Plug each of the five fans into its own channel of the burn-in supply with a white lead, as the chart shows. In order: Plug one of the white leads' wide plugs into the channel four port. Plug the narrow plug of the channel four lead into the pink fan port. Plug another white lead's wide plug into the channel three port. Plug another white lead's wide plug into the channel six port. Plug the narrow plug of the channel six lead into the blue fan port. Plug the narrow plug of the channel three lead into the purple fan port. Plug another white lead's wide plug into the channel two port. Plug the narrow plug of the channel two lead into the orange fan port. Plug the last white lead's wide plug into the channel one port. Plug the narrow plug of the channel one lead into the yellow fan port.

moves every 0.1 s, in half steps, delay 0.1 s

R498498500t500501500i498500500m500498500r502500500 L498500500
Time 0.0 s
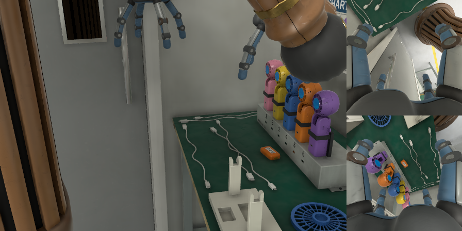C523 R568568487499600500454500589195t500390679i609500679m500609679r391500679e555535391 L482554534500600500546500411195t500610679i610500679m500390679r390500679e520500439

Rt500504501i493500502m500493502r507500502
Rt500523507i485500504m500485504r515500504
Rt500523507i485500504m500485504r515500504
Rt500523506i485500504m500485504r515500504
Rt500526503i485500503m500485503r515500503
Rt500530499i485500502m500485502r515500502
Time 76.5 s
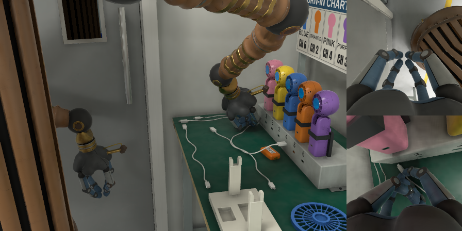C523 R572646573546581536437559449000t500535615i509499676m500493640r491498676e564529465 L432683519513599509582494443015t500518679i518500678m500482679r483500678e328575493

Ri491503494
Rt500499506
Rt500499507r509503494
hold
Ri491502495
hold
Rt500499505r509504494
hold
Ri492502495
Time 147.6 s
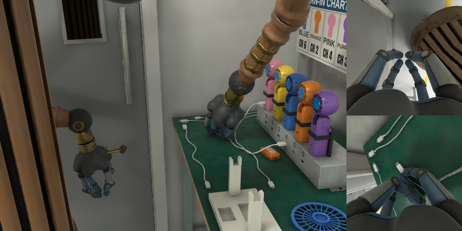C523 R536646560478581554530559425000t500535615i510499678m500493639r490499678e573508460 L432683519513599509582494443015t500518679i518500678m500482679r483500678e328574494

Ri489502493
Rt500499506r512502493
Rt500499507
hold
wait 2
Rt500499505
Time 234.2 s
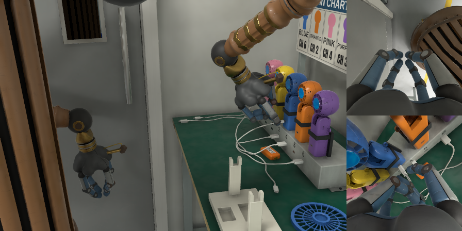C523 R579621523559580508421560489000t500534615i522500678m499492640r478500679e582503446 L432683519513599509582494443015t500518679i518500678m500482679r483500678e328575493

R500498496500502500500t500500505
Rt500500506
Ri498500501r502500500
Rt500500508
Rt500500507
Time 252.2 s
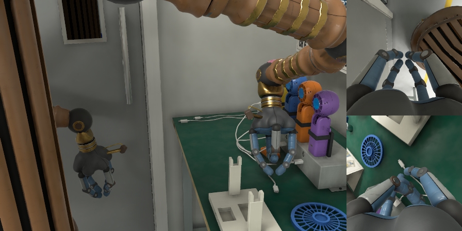C523 R569640475495581442507558581000t500534615i513500679m499492640r488500679e584536423 L432683519513599509582494443015t500518679i518500678m500482679r483500678e328574494

R498520484500504500500t500500505
R499514486t500500506
R497510488t500500507
R497506488t500500507e502498498
R497504486
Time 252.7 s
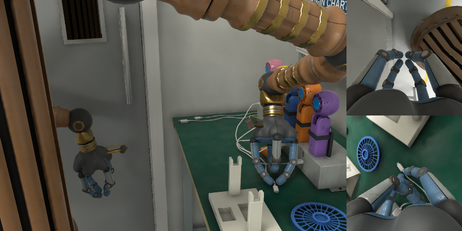C523 R568646471493581442509559580000t500534614i512499679m499491639r488499679e584540421 L432683519513599509582494443015t500518679i518500678m500482679r483500678e328574494

R499506490i502502501r498502501
R499510494t500499505i504503502r497503502
Rt500499504i505504503r496504503
Ri507506504r496506503
Rt500500505i508508504r495507503
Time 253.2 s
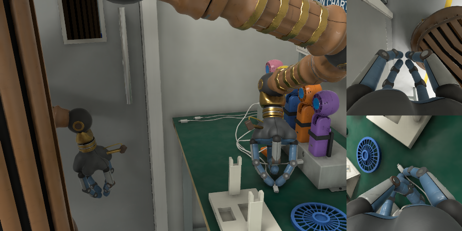C523 R568646470493581442509559580000t500534614i511498678m499491639r490498678e584539421 L432683519513599509582494443015t500518679i518500678m500482679r483500678e328574494

hold
Rt500500506i489501493r511501493
Rt500500507i487501492r513501492
hold
Ri490503495r509502495
Rt500500505r509503495
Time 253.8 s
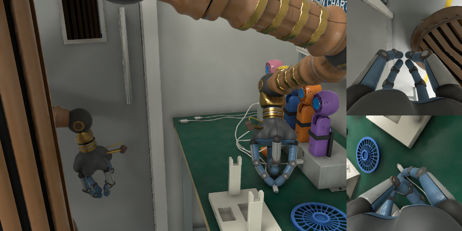C523 R568646470493581442509559580000t500534615i509498677m499492640r492498677e584539421 L432683519513599509582494443015t500518679i518500678m500482679r483500678e328575494

Rt500499504i491504495
Rr509503495
Rt500500505
Rt500500506
Ri492504495
Rt500500507r508503495
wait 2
R499496494t500500505i492504496
R498484496t500499504r507503496
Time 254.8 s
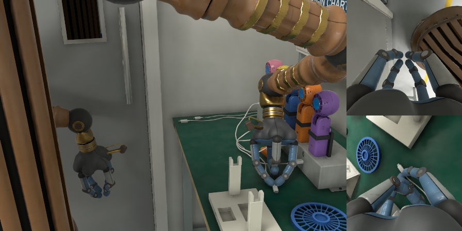C523 R568646470493581442509559580000t500534615i509498677m499492640r492498677e584539420 L432683519513599509582494443015t500518679i518500678m500482679r483500678e328574494

R496474502i492501495r508501495
R493470507t500500505i491500495r509499495
R494480505t500500506r509500495
hold
Rt500500507i490501494r509501494
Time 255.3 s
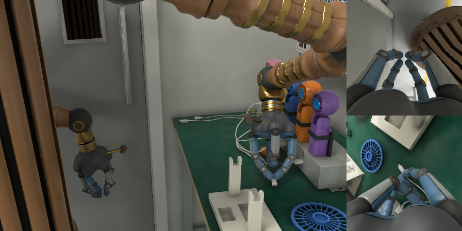C523 R567641471493581442509558581000t500534614i509501677m499491639r492501677e585537420 L432682519513599509582494443015t500518679i518500678m500482679r483500678e328574494

Ri488501492r512501492
hold
R498496500500498500500t500499505
R496490500500486500500t500499504
R494484501500472500500
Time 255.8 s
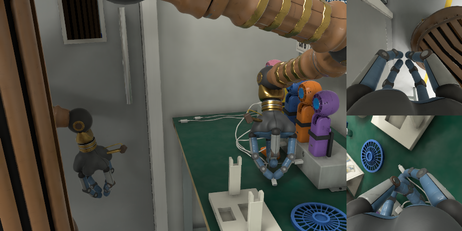C523 R567641471493581442508559581000t500534615i509502677m499492640r492502677e585537420 L432683519513599509582494443015t500518679i518500678m500482679r483500678e328574494

R490478503500460500500t500500505e503470526
R488474505500452500500t500500506e503462532
R487472505500448498500i487501492
R486470503500446500500
R488470501500446500500
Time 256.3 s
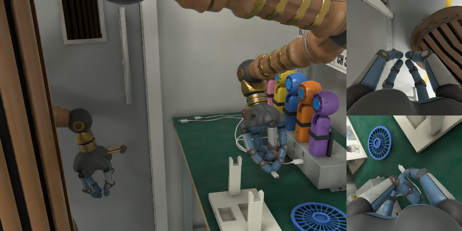C523 R565635472516581444477559578000t500534614i509502677m499491639r492502677e586529426 L432683519513599509582494443015t500518679i518500678m500482679r483500678e328574494

R490472501500446500500e502458522
R490474501500446500500e502456520
R492476503500448500500e502460516
R494480501500448500500e503460510
R498482498500446500500
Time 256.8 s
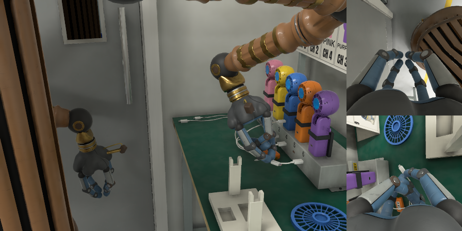C523 R564628474542581459441558556000t500534615i509503677m499492640r492503677e587517430 L432683519513599509582494443015t500518679i518500678m500482679r483500678e328574494

R500482498500446500500
R500482498500448500500
R500482498500446500500
R502484498500446500500e505446493
R514486499500452500500
